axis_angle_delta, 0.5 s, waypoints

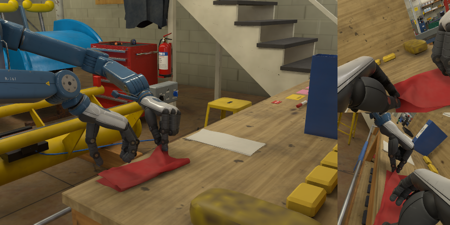R 612 -365 914, 5 2 -100, 93 36 5, 56, tips 21 28 176, 30 105 178, 6 105 178, -18 106 173, -39 109 155. L 782 -261 902, 6 -45 -89, -67 64 -37, 0, tips 18 -58 178, 24 -75 179, 9 -64 89, -15 -61 79, -31 -60 72. Camera 681 -1382 1345, 10 96 -28, 99 -11 -1

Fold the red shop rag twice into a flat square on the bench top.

right position: 0.0 0.0 -0.6; gripper: 5.6; thumb: 0.0 0.0 0.0; index: 0.0 0.0 0.0; middle: -0.1 0.0 0.0; ring: -0.1 0.1 0.0; little: 0.0 -0.1 0.0
left thumb: 0.6 -2.5 -0.9; index: 0.3 2.2 -0.8; middle: 0.0 0.0 0.0; ring: 0.0 0.0 0.0; little: 0.1 0.0 0.1
